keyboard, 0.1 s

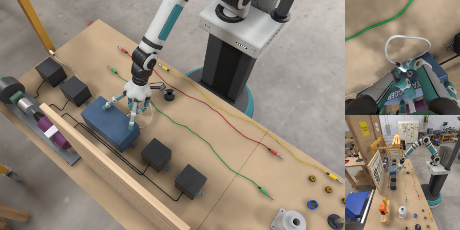R -145 959 544, -23 93 -28, -59 -37 -72, 158, tips 0 28 99, 12 -2 145, 68 94 130, -69 96 129, -12 -3 144. Base. Camera 1008, 1 88 48, 100 -1 0

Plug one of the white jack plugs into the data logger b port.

> a3 s2 x1
